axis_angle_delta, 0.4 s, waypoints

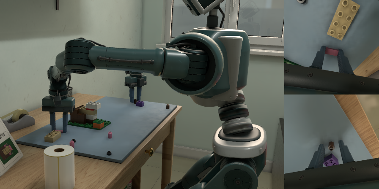R 434 -362 32, 0 0 -100, -42 -91 0, 36. L 539 159 24, 0 0 -100, 95 30 0, 31. Base. Camera -134 1160 449, 32 -92 -23, -94 -34 4

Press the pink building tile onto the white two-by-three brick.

left position: -0.1 -0.2 5.8; rotation: -0.12 -0.26 -0.96 0.5; gripper: 0.0
base: 0.0 0.0 0.0
